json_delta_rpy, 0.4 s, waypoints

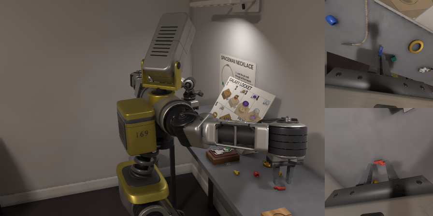R 383 -285 43, 0 0 -100, -97 26 0, 36. L 319 357 56, 0 0 -100, 8 -100 0, 8. Base. Camera -283 -956 636, 30 89 -33, 94 -33 -4

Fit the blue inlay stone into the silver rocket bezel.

{"right": {"rotation": {"roll": -0.2, "pitch": 0.0, "yaw": 0.5}}, "left": {"position": {"x": 0.7, "y": -5.3, "z": 6.9}, "rotation": {"roll": 0.3, "pitch": -0.3, "yaw": -0.2}, "grip": 0.00}}
